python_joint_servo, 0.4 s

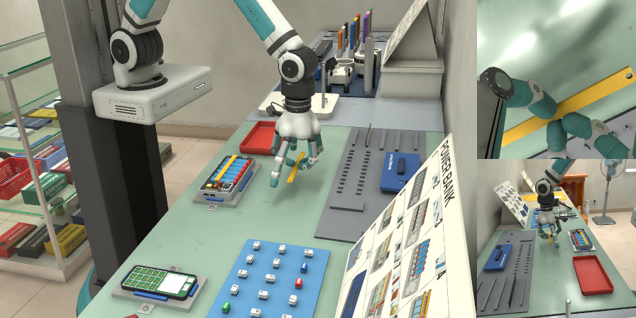R joints 7 32 107 -1 42 -16, 566 -64 812, -2 -1 -100, 98 18 -2, 9, tips 0 -13 131, 100 -33 139, 8 10 132, -7 10 133, -100 -32 139. Torso joints 597. Base. Camera 972 -1015 1343, -46 77 -44, 87 48 -7
arm.servo_j([0.120, 0.554, 1.874, -0.022, 0.730, -0.284])
arm.gripper.move(0.009)
arm.move_thumb(0.000, -0.013, 0.131)
arm.move_index(0.100, -0.033, 0.139)
arm.move_middle(0.008, 0.010, 0.132)
arm.move_ring(-0.007, 0.010, 0.133)
arm.move_little(-0.100, -0.032, 0.139)
torso.move(0.597)
base.move(0.000, 0.000, 0.000)

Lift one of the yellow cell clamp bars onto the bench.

arm.servo_j([0.118, 0.647, 1.851, -0.006, 0.645, -0.295])
arm.gripper.move(0.005)
arm.move_thumb(0.000, -0.011, 0.130)
arm.move_index(0.101, -0.033, 0.138)
arm.move_middle(0.006, 0.009, 0.131)
arm.move_ring(-0.006, 0.008, 0.132)
arm.move_little(-0.101, -0.033, 0.138)
